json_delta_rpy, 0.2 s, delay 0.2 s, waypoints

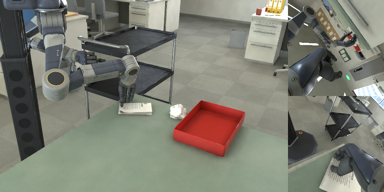R 356 -266 16, -12 -7 -99, 20 98 -9, 25, tips 15 26 124, 21 66 125, 4 66 124, -13 67 121, -27 70 109. L 291 -58 142, 99 -17 1, 17 98 -9, 26, tips 15 -19 124, 15 -75 125, 6 -44 74, -10 -40 66, -21 -39 59. Camera 174 -1432 629, 21 87 -44, 97 -23 3

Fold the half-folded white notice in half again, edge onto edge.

{"right": {"position": {"x": -0.4, "y": -2.0, "z": -3.4}, "rotation": {"roll": -0.4, "pitch": 0.4, "yaw": 0.0}, "grip": 0.30, "thumb": {"thumb_x": 0.1, "thumb_y": 0.1, "thumb_z": 0.0}, "index": {"index_x": 0.0, "index_y": 2.8, "index_z": 0.7}, "middle": {"middle_x": 0.0, "middle_y": 5.3, "middle_z": 3.2}, "ring": {"ring_x": -0.8, "ring_y": 1.9, "ring_z": 0.8}, "little": {"little_x": 0.1, "little_y": 0.2, "little_z": 0.0}}, "left": {"position": {"x": 0.7, "y": -0.2, "z": 0.0}, "rotation": {"roll": 0.4, "pitch": 0.1, "yaw": -0.2}, "thumb": {"thumb_x": 0.1, "thumb_y": 0.3, "thumb_z": 0.0}, "index": {"index_x": -0.2, "index_y": -0.2, "index_z": 0.0}, "middle": {"middle_x": -0.1, "middle_y": 0.0, "middle_z": -0.6}, "ring": {"ring_x": 0.0, "ring_y": 0.0, "ring_z": -0.2}, "little": {"little_x": -0.4, "little_y": -0.1, "little_z": -0.8}}}
